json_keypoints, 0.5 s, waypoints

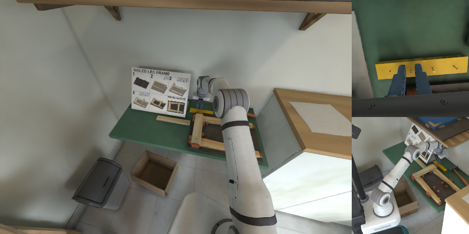R 687 376 865, 10 3 -99, 28 -96 0, 15. Base. Head 29 47. Camera -6 189 1508, 60 33 -73, 49 -87 0
{"arm": {"points": [675.3, 373.1, 984.7, 682.1, 392.9, 865.3, 691.8, 359.6, 865.4]}, "base": [0.0, 0.0, 0.000], "head": [0.507, 0.821]}

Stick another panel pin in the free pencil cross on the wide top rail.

{"arm": {"points": [674.6, 372.9, 980.7, 681.4, 392.8, 861.3, 691.1, 359.4, 861.4]}, "head": [0.509, 0.821]}
